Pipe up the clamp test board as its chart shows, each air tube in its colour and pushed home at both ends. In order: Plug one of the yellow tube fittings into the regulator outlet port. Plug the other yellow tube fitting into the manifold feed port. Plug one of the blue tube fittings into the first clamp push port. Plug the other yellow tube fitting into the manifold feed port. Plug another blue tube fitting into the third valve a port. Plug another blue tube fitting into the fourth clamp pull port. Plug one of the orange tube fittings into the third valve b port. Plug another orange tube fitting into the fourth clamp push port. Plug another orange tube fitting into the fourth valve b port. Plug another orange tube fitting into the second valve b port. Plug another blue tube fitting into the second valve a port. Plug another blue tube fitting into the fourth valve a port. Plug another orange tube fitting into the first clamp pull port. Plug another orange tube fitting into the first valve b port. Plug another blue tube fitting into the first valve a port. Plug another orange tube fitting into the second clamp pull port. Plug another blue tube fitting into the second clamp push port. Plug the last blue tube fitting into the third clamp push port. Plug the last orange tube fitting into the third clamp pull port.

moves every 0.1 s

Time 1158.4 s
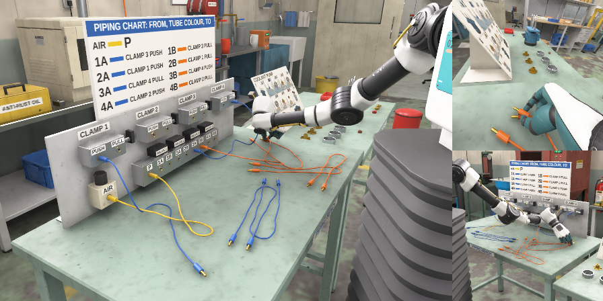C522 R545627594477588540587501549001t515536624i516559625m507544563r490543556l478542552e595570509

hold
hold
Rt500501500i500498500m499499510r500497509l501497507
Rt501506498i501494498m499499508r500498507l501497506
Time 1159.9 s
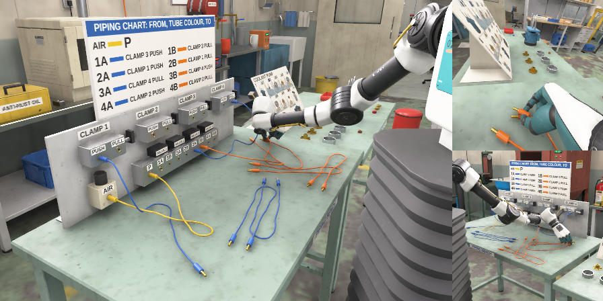C522 R545627594477589540587501549000t515537623i516557624m507544564r490542556l479541551e594570509

R501497498
R501495498
R501493499
R501492499
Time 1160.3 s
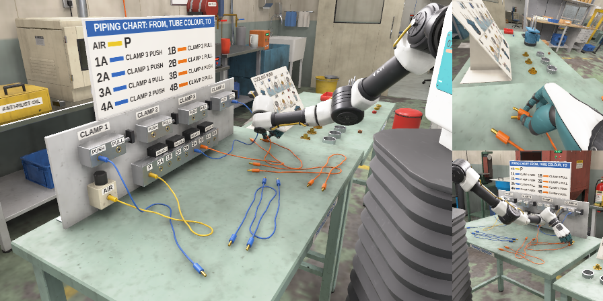C522 R545626594477588540587500549000t515537623i516557624m507544564r490542556l479541551e595570510

R501491499
R501490498
R503487496
R506484494
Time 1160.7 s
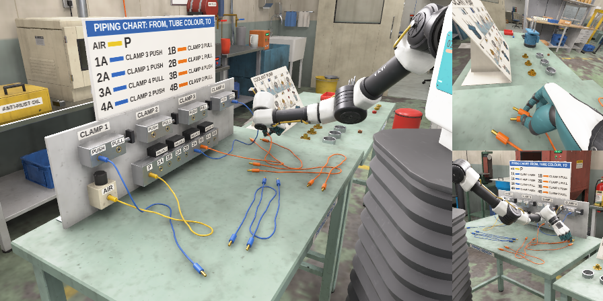C522 R546622593477588540587501549000t515537623i516557624m507544564r490542556l479541551e598569511

R509482488
R509481480500499500500
R508482474500496500500
R506485471500494500500
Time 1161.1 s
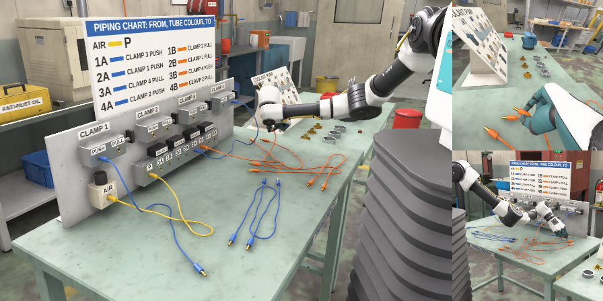C522 R549615585475588540585500552000t515537623i516557624m507544564r490542556l479541551e610568516

R503487470500492500500
R499488470500491500500
R494487470499490500500
R490487471499489500500
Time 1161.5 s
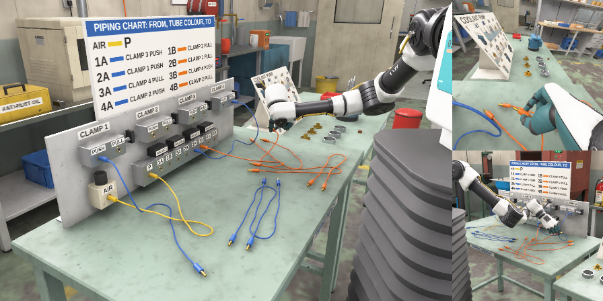C522 R548610573470588536578501563000t515537623i516557624m507544564r490542556l479541551e620565519

R486486474500488500500
R484485478500488500500
R480483482500488500500
R478481487500488500500
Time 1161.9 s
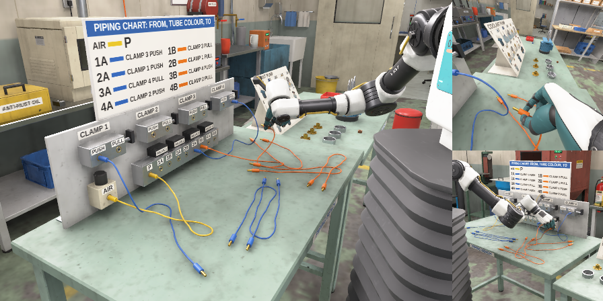C522 R542605565465588532568500573000t515537623i516557624m507544564r490542556l479541551e621566519

R476481492500488500500
R475481496500488500500
R474481500500489500500
R475481503500490500500
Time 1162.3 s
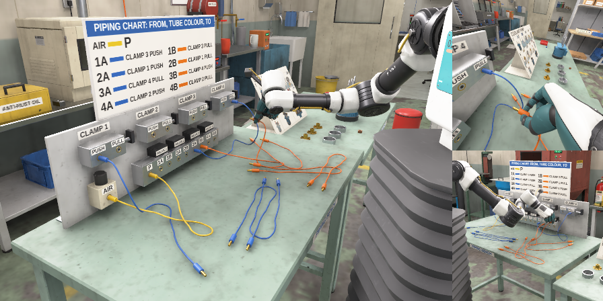C522 R530597563460588525553500585000t515537623i516557624m507544564r490542556l479541551e616566518

R475480506500491501500
R476479510500492501500
R476480512501494500500
R477483513501496500500
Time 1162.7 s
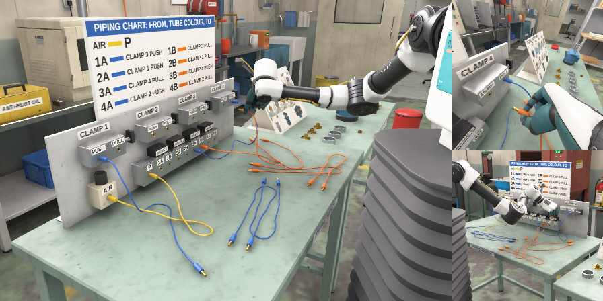C522 R520590568458588521544500590000t515537623i516557624m507544564r490542556l479541551e608565518

R479488512
R482491511
R486494508
R490496505
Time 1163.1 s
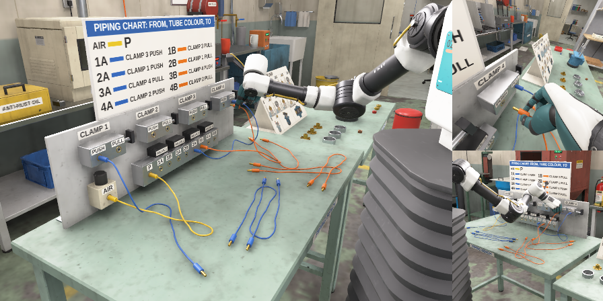C522 R513587572457588520543501590000t515537623i516557624m507544564r490542556l479541551e598566514

R494497503
R497498502
hold
hold
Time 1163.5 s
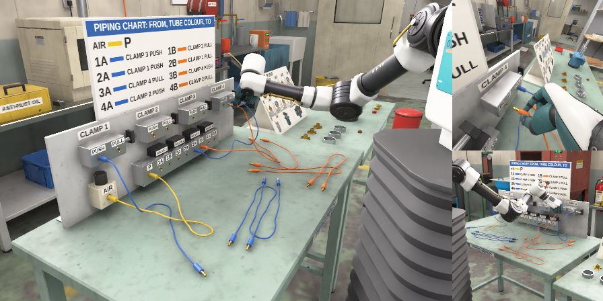C522 R512587573457588520543500590000t515537623i516557624m507544564r490542556l479541551e595566513

hold
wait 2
R496498502498502497500
R491498503497503495500
R490499502497502495500
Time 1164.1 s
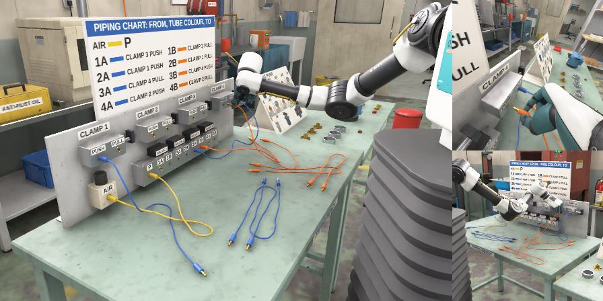C522 R510587574461590519546501589000t515537623i516557624m507544564r490542556l479541551e589566511

R493499501498501497500
R497498500
hold
R501498499501500500500
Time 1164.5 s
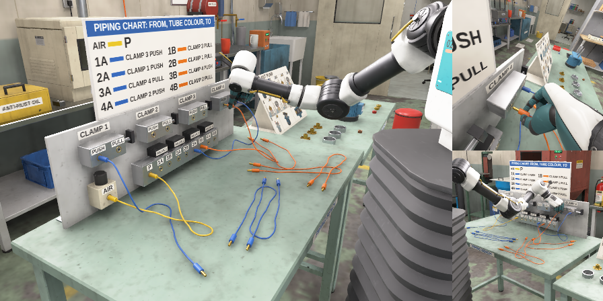C522 R508588575463591518546501589000t515537623i516557624m507544564r490542556l479541551e585565509

R501498499
hold
hold
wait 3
R501498500
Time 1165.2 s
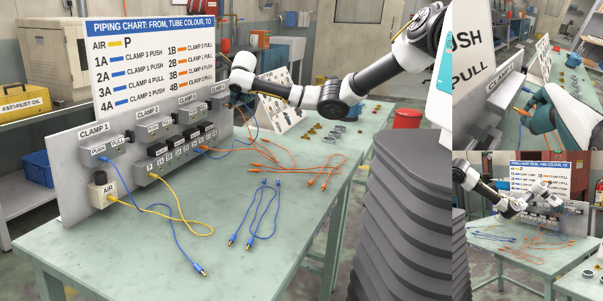C522 R508588575463591518546501589000t515537623i516557624m507544564r490542556l479541551e584565509

R500499501
R499499501
R498498500
R499498500
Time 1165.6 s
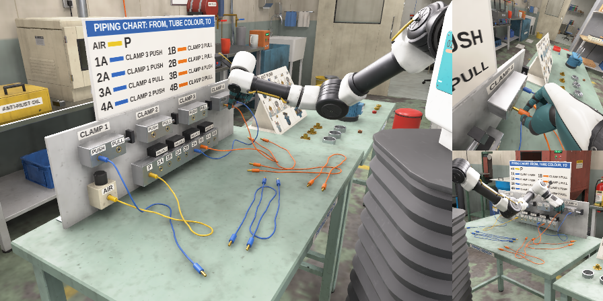C522 R507588576463591518546501589000t515537623i516557624m507544564r490542556l479541551e583564508

R499498500
hold
hold
hold
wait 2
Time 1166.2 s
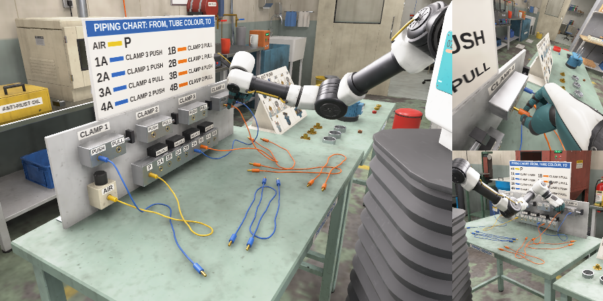C522 R507588576464591518546501589000t515537623i516557624m507544564r490542556l479541551e583564508

R501497498
hold
R501498498
hold
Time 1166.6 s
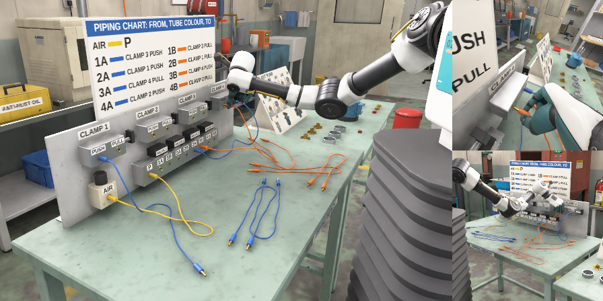C522 R507588576463591518546501589000t515537623i516557624m507544564r490542556l479541551e583564508

hold
hold
R500497499500501500500
R499497500
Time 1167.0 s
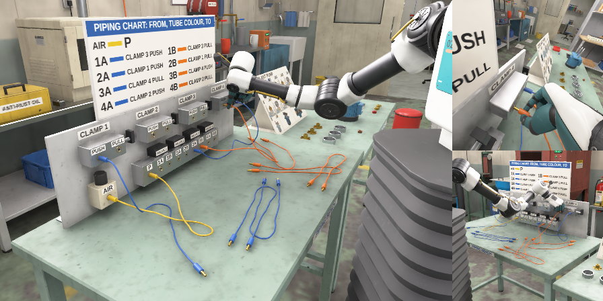C522 R506588576464591519547501588000t516537623i516557624m507544564r490542556l479541551e582564508

R498497500500501500500
R499497500500501500500
R499497500
R499497500500501500500
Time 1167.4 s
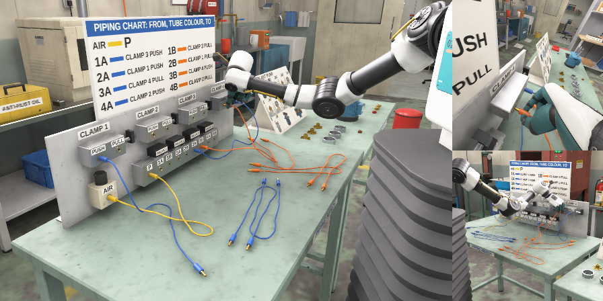C522 R506588576464591519548501588000t515537623i516557624m507544564r490542556l479541551e580563507

hold
Rt502509498m500501499r500501500
hold
hold
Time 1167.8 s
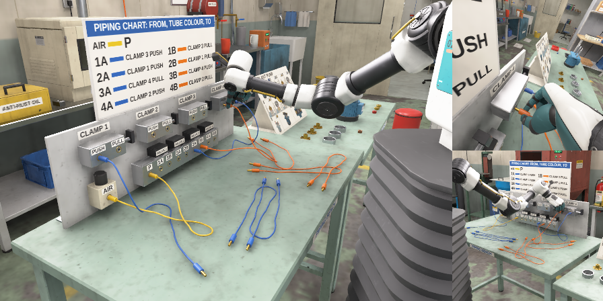C522 R506587576464592519549501587000t515538624i516557624m507545563r490543556l479542551e580563507

hold
R499498500500501501500t503513495i502488496
R498498500i502487495
R497498500501501500500t503514495i502486495
